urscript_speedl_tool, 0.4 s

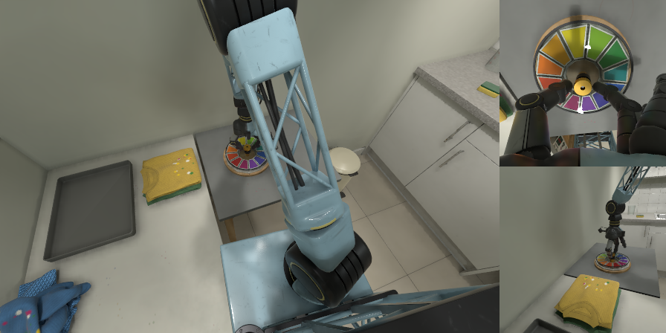R -12 747 619, 0 100 1, 99 0 12, 37, tips 0 -31 176, 30 124 157, 0 29 178, -30 125 157. Camera 825, 0 83 56, 100 0 0

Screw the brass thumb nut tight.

speedl(in_tool([0.000, 0.001, 0.001, 0.00, 0.00, -1.16]), a=5)
rq_move(193)
set_thumb([0.000, 0.000, 0.000])
set_index([0.000, 0.000, 0.000])
set_middle([0.000, 0.000, 0.000])
set_ring([0.000, 0.000, 0.000])
